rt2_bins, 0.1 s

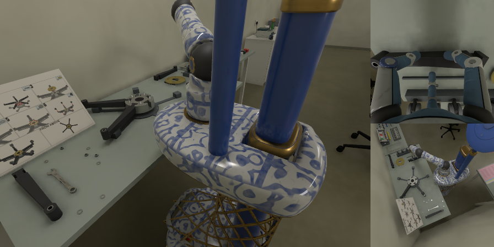R 361 -484 831, 0 -1 -100, 86 -51 0, 56, tips 0 -36 147, 31 18 147, -31 18 146. Base. Camera -207 488 1296, 49 -66 -56, -82 -58 -3

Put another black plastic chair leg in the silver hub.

0 128 128 124 128 128 128 155 128 128 128 128 128 128 128 128 128 128 128 128
